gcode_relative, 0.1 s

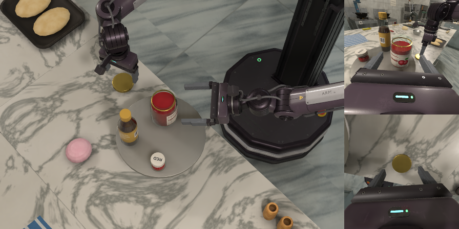R 650 -240 70, 0 0 -100, 34 -94 0, 91. L 614 24 178, 65 -73 -21, -75 -67 0, 102. Camera 1130 521 1579, -30 -32 -90, -73 69 -1

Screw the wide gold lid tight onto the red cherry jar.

T1 G91 G1 X0.2 Y-0.2 Z-4.7
T2 G91 G1 X2.1 Y-1.8 Z-1.7
